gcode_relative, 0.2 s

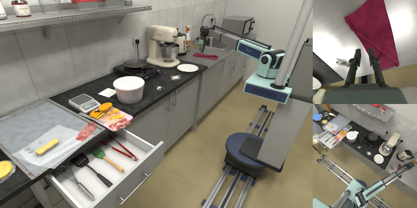R 778 -356 207, 0 0 -100, -34 -94 0, 22. Base. Camera -126 1579 834, 53 -66 -53, -78 -62 0

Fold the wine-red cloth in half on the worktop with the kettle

G91 G1 X-29.2 Y-7.0 Z0.8 A0.1 B0.0 C-7.6 S26.8
